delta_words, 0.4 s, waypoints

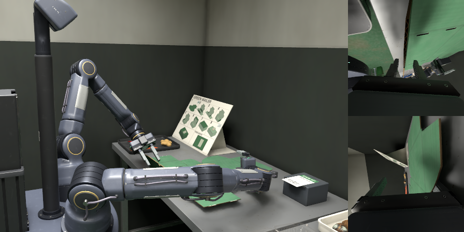R 292 489 1328, -14 13 98, 7 99 -13, 110. L -81 496 1385, 53 66 -53, 84 -34 41, 40. Base. Camera 559, 0 20 98, 100 -2 0

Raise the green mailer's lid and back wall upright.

R right 0 L left 4 up 39 near 4 tipaway 2 cw 4 B500500500
